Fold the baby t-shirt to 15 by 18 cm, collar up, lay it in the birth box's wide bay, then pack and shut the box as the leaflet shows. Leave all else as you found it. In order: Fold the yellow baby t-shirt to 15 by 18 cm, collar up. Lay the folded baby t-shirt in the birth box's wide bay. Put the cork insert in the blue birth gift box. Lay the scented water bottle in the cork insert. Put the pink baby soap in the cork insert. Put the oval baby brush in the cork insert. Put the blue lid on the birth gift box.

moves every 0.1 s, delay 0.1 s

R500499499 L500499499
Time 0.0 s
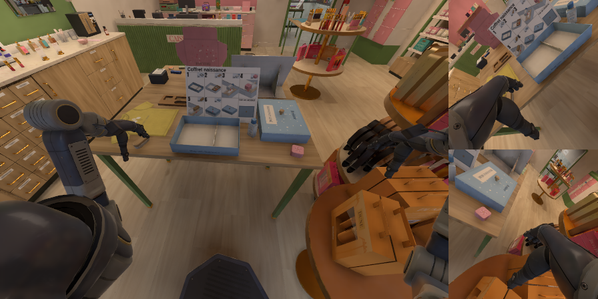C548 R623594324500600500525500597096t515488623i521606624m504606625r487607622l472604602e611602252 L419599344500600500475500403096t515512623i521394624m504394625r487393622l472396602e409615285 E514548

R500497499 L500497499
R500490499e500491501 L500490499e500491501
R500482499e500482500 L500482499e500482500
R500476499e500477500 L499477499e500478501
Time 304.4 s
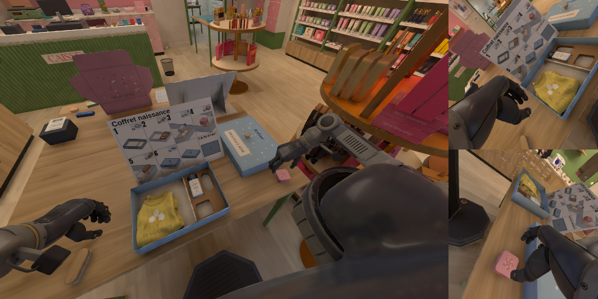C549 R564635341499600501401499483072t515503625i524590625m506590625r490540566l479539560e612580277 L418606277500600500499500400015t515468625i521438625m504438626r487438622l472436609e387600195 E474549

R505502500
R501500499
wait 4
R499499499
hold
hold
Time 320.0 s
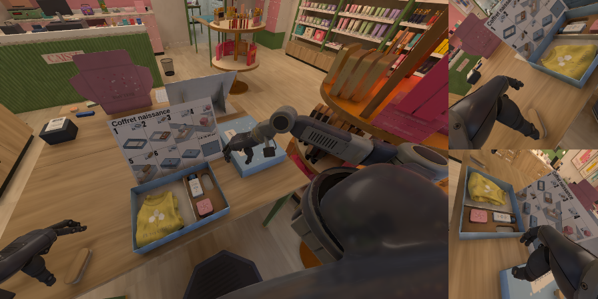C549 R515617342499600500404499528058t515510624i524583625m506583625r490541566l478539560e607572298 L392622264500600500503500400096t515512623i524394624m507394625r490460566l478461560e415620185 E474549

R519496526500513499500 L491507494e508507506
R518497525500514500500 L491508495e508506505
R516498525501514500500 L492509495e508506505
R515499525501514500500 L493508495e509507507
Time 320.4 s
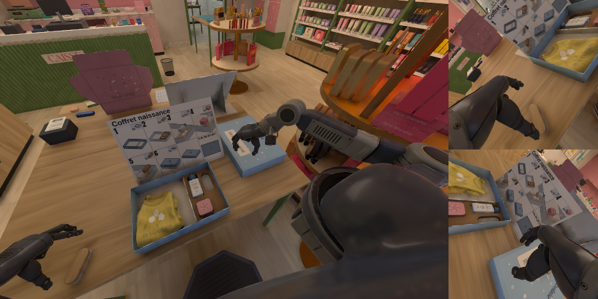C549 R522616354500600500412500548058t515510624i524583625m506583625r490541566l478539560e608570296 L388626262500600500503500400096t515512623i524394624m507394625r490460566l478461560e419623187 E474549

R514499525500513500500 L495507496500499500500e509508509
R512499525500513500500 L496507497e508507508
R510498524500514500500 L495508497e507506507
R508498523501514500500 L495507497e507505507
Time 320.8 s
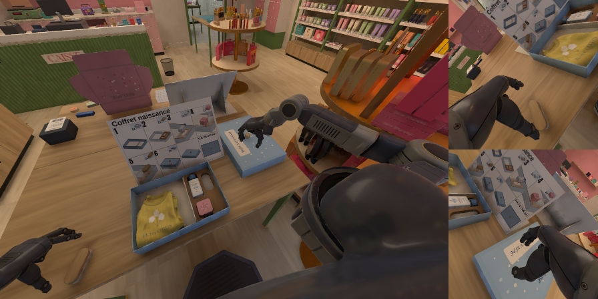C549 R528615365500600499424500565058t515510624i524583625m506583625r490541566l478539560e607568298 L386629261500600500504500400096t515512623i524394624m507394625r490460566l478461560e423626191 E474549

R507498523501514500500 L496507497e506505507
R505501523500513500500 L497508497e507505507
R503503523500513500500 L498508497e508505508
R503502523501514499500 L498508497e509505509
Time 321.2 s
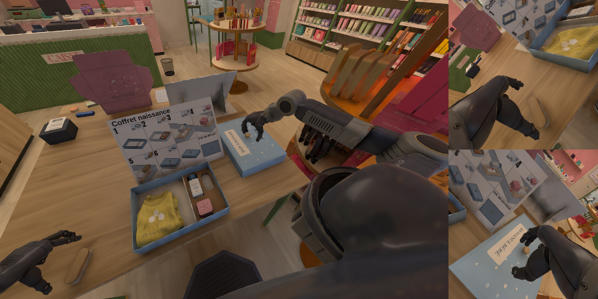C549 R530616376499600500439500579058t515510624i524583625m506583625r490541566l478539560e605566303 L384633260501600500504500400096t515512623i524394624m507394625r490460566l478461560e427628194 E474549

R503502522501514499500 L498508498e508505509
R501502520500512500500 L498507498e507505509
R499502517500510500500 L500506498e507504509
R499501513501508500500 L500504498e506503508
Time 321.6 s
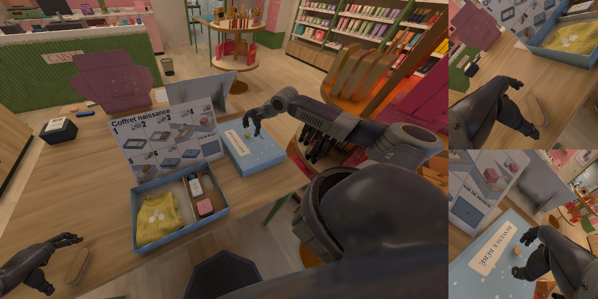C549 R531617385500600499454500589058t515510624i524583626m506583625r490541566l478539560e601565309 L384636259500600500504500400096t515512623i524394624m507394625r490460566l478461560e430631198 E474549

R499500508501505500500 Le503502506
R500499503
R500499500 L500500499
hold
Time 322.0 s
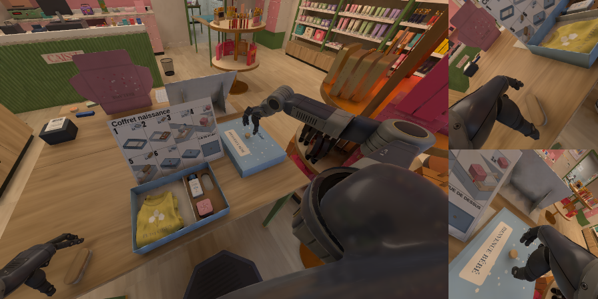C549 R530617388500600500458500591058t515510624i524583626m506583625r490541566l478539560e600565310 L383637259500600500504500400096t515512623i524394624m507394625r490460566l478461560e431631200 E474549

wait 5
L500500498
hold
hold
hold
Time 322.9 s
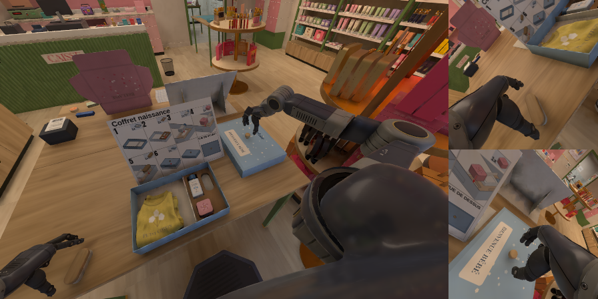C549 R530617388500600500458500591058t515510624i524583625m506583625r490541566l478539560e600565310 L383637259500600500504500400096t515512623i524394624m507394625r490460566l478461560e432631200 E474549

L500502499
L499505499e505503507
L499509499e509505511
L500512498e512505512
L500513498e513504512
